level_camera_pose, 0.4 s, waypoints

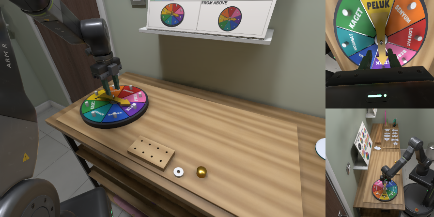R -224 340 588, 1 100 1, 51 -1 86, 40. Base. Camera 444, -3 61 79, 100 5 0
R444585397501600501551499586040 B500500500

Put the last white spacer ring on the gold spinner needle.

R469585364501600501551499586045
